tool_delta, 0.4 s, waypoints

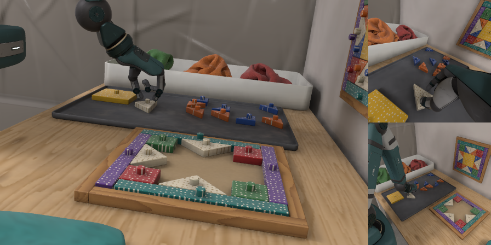R -71 205 907, 3 93 38, 100 0 -7, 11, tips 15 29 124, 15 65 125, 6 43 74. Base. Camera 1033, 3 28 96, 100 -9 0

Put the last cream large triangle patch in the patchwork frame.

R498500506500500500499t500501501i500499500m500500500 B500500500
